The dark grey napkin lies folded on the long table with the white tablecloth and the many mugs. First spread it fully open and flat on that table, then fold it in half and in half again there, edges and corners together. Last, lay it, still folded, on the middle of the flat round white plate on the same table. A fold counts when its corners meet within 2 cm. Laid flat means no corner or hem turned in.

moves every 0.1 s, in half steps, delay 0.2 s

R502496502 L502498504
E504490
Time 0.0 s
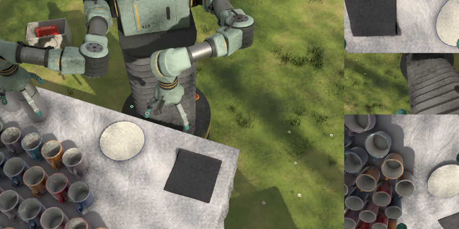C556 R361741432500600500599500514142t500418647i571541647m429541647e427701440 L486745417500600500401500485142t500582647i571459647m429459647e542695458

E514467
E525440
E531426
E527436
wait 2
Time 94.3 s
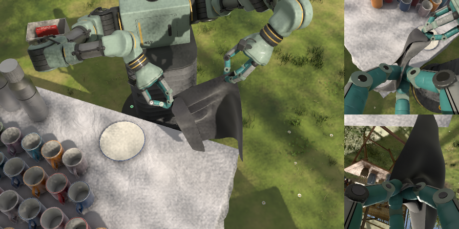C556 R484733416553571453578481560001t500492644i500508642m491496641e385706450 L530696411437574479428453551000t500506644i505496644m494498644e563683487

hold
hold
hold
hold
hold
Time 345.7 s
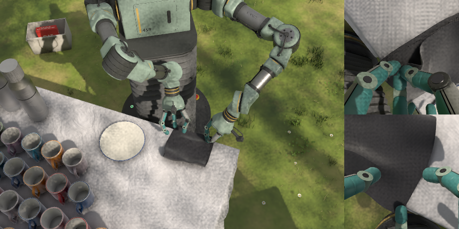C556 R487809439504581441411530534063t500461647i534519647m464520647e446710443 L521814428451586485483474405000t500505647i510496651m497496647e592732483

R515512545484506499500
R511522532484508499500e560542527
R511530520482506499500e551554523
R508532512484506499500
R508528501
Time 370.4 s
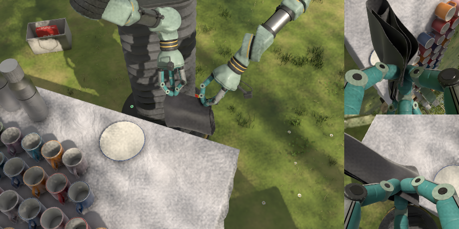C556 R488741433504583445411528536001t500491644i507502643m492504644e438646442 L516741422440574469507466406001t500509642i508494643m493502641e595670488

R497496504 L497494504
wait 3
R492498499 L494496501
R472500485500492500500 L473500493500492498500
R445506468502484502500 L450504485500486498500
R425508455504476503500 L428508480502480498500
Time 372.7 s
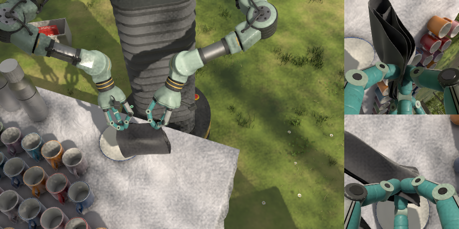C556 R441758410525585454404526496001t500491644i507502643m492504644e368671451 L470758411457576451540468414001t500509642i508494643m493502641e558690462

R414550481498484500500e452534545 L417550498500486500500e400552493
R418546482498486500500e461528538 L423548497500486500500
R441534488500490500500 L445532501
L471516501
hold
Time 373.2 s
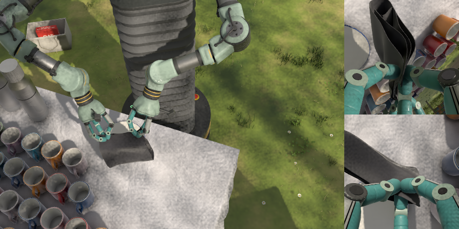C556 R424769406530585456405526486001t500491644i507502643m492504644e356679461 L453770409463577448549468419001t500509642i508494644m493502641e539701460

hold
hold
hold
hold
hold
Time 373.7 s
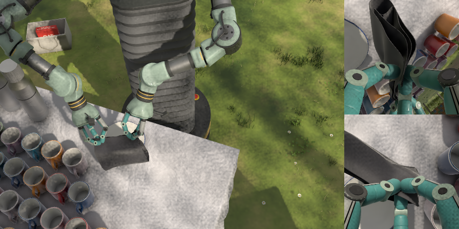C556 R420772405531585457405526484001t500491644i507502643m492504644e354680462 L449772409464577447550468420001t500509642i508494644m493502641e534703460

R498512512498498500500 L502512513503502496500
R498526522498496500500 L503526521507504495500
R499538530498494500500 L501538531510506491500
R498542534500494500500 L501540533512506492500
R495546544500494500500 L499544540512506492500
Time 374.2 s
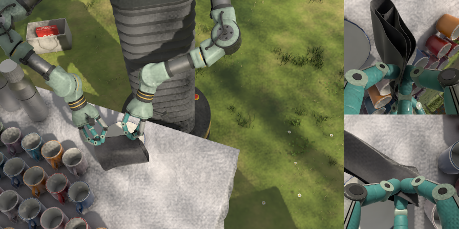C556 R420774406531585457405526483001t500491644i507502643m492504644e354682463 L449774410465578448549468419001t500509642i508494644m493502641e533704461

R493550552500494500500e487550528 L497548550512506492500
R492550559498494500500 L494550558512508492500
R492552561 L493550562510508491500
R491552563498494500500e482558546 L493550562510508491500e478520508
R493552562e483562550 L495550562510506491500
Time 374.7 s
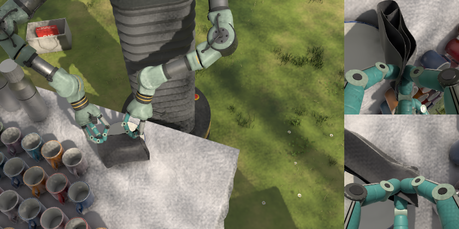C556 R419783414534584458406527479001t500491644i507502643m491504644e351690468 L448784418467584456544473415001t500509642i508494644m493502641e531708462

R494550560e484568560 L496548558510506491500
R492548558498496500500e485570566 L494548558509504493500
R492548558e487574575 L494546556507504495500
R491548555498496500500e490574580 L494546556507504495500
R491548555500496500500e494572582 L497546554505504495500
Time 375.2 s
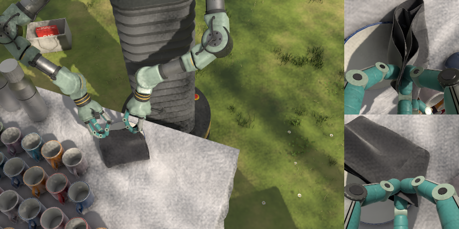C556 R417794426535584459407527476001t500491644i507502643m491504644e348702478 L447794430470588463539476411001t500509642i508494644m493502641e527712464

R491546555e498568581 L495544554507504495500
R491542551e501560575 L496542550505504495500
R492538547498498502500e503550567 L496536546
R493532541e506544562 L497532542
R493528539e507538556 L499528540502502498500
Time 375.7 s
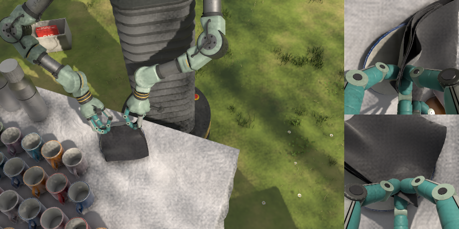C556 R416804437537584460408528474001t500491644i507502643m491504644e346716495 L445804441472591468535479409001t500509642i508494644m493502641e523718467

R495520528e505526539 L499518528
L501508516
R499502506
hold
hold
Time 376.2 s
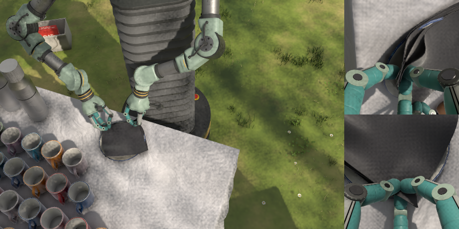C556 R415810443537584459408527473001t500491644i507502643m491504644e347723505 L444810448473591470534480408001t500509642i508494644m493502641e522722470

hold
hold
hold
hold
hold
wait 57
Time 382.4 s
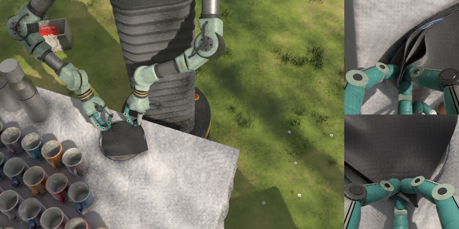C556 R415810443537584459408527473001t500491644i507502643m491504644e347723505 L444810448473592470534480408001t500509642i508494644m493502641e522722470

hold
R499504506 L501502504
R500508510i473487477m529485475 L501506508m524510482
R500506510t500516490i480491485m523489483e504510511 L499502508500502500500t500488493i481513485m517506489
R503498507500498500500t500502498i496500497m507498496e502508511 L495494503498504500500t500501500i497504497m501497500
R503492505t500491502i509507503m494505502 L496490501498506502500t500511504i509496502m489490505
R503490507t500491503i510508504m493506502 L497490504498508502500t500512504i511496502m488489505
R501492508498498500500t500486503i514510504m489508502 L501492508500508502500t500515504i514494503m484485506
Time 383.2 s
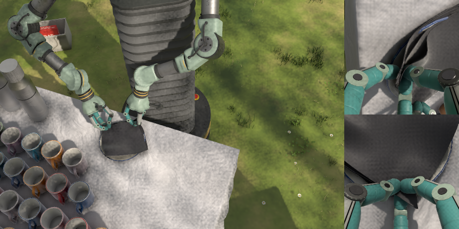C556 R414811444537584459408527473002t500490644i507502643m490504645e347724507 L444811448473592470533480408002t500510643i508494644m493502641e521723471

R498492510498496498500t500494501i507505501m494504501e496498510 L502492511500508502500t500506501i508497501m493492502
R498492512t500495500i505503500m495503500e496500513 L502494513500508502500t500505500i505497501m495495501
R498492512t500497500i503501500m497501500e498500514 L502494513498508502500i503498500
R498492512498498500500t500496500i503502500m496502500 L504494513498508502500t500504500i503498500m497499500
R498494512498498500500t500496500i503502500m496502500 L504494513498508502500t500503500i503498500m497499500
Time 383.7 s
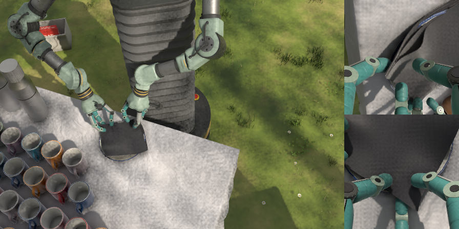C556 R414810445538583459408528471028t500478647i519511647m481511647e346724509 L443810449471591471529479406033t500525647i521488647m479487647e522722470

R498494512498498500500t500496500i503502500 L504494513500508502500t500504500i503498500m496498500
R498494512498498500500t500497500i504502500m497502500e496498510 L504494515500508500500t500503500i503498500e499490492
R496492511t500497500i504502500m497502500e496500511 L504494515500508500500e496482487
R496494511498498498500t500497500m497502500e495500515 L504496515498508502500e491474482
R496494513e495500515 L505496517498508502500e488468478
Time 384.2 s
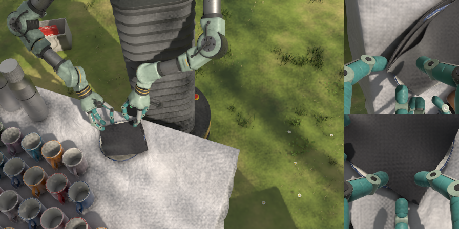C556 R413809447539583459409528469040t500472647i524514647m476514646e345724511 L444809452468590472523479405043t500530647i526485647m474485647e524722470

R496494513498496498500e498500514 L507496515498508502500e484462475
Le485470481
R499496506 L505498509
hold
hold
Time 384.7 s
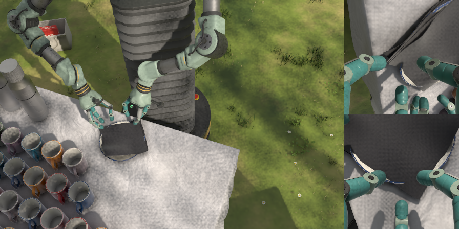C556 R412808449541582459410529468046t500469647i527515647m473516647e344724515 L444809454466590472519478404045t500531647i527485647m473485647e522716466

hold
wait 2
R503496505 L504498503e495492495
L506498503e491488492
hold
R504498503
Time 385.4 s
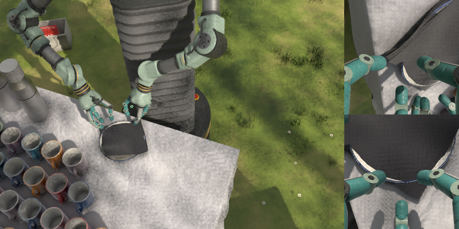C556 R412808450541582459410529467046t500469647i527515647m473516647e344724515 L444809455466590473518478404045t500531647i527485647m473485647e522715465

hold
hold
hold
R498482502t500496500i504502500m496502500 L508484503502506500500t500504500i503498500m497498500
R495466503t500493500i506504500m494503500 L518470503502512498500t500507500i506496500m494496500e522476488
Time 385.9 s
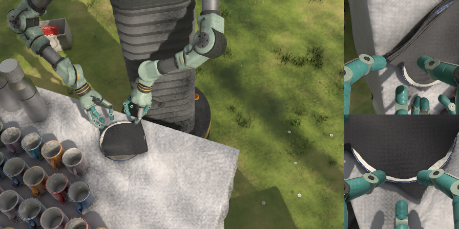C556 R413808450541582459410529467046t500469647i527515647m473516647e344724515 L445809455466590473518478404045t500531647i527485647m473485647e521714465

R491452503 L530460503502516498500e539470484
R491446503t500497500i503502500 L540458503500518498500t500502500i502499500m497499500e551470486
R488438498502500502500t500491500i508504500m492505500 L560462502499524506500t500508500i508496500m492496500e588482497
R487430496t500487500i512506500m488507500 L581468500496528513500t500513500i512494500m488494500e625498515
R483424491502500502500m490506500 L602472497493532519500i511494500e658510535
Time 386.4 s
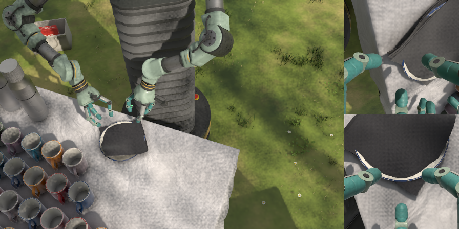C556 R411801450541582459410529467059t500462647i532519647m468519647e342720515 L449803455465591477510479403058t500537647i532481647m468481647e526710463

R484420487502500502500 L612476497492532521500e667512553
R482418485 L619476494490534523500e660504560
R482416485502500502500i501501500 L621478494492534523500t500501500e644488559
R482416487 L621478494492534523500e622466547
R482420487502500502500 L612478495492532521500e588440521
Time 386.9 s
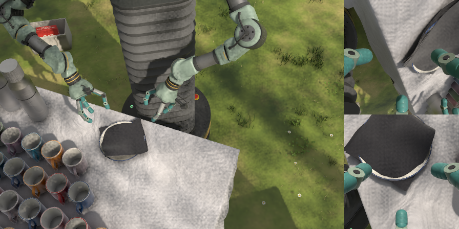C556 R408786447539583460409528468084t500450647i544525647m457525647e336709512 L470798455449584482491474404083t500550647i543475647m456475647e555710469

R487442492 L582482494493522515500e550442503
Le521460494
hold
L504498503500502502500
hold
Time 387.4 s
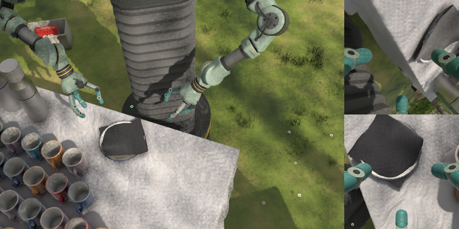C556 R405775445538584461409527468084t500450647i544525647m457525647e332698509 L487795453437577488478468408084t500550647i544475647m456475647e573702475

R502496502
hold
hold
hold
hold
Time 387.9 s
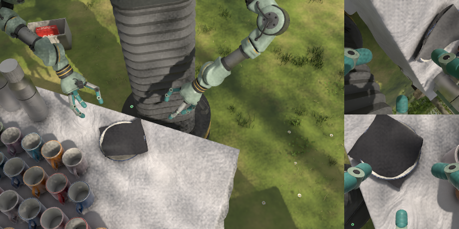C556 R405774445538584461409527468084t500450647i544525647m457525647e332698509 L487795453437577489478468408084t500550647i544475647m456475647e573701475

hold
hold
hold
hold
hold
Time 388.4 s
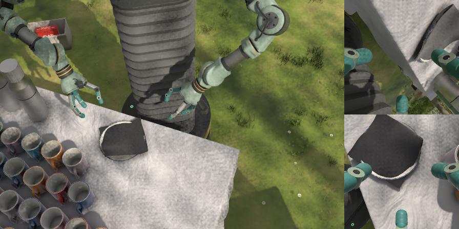C556 R405774445538584461409527468084t500450647i544525647m457525647e332698509 L487795453437577489478468408084t500550647i544475647m456475647e573701475

done
